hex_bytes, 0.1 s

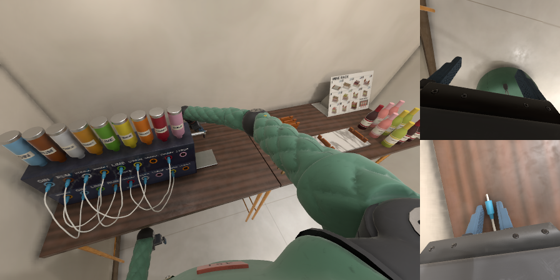R -52 791 843, 48 87 13, 27 0 -96, 27. L -338 1178 214, 0 100 0, 96 0 28, 110. Base. Camera 1607, 0 72 69, 100 0 0

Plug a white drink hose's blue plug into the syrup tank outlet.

800800800800800800FFF800800800800800800000800800800
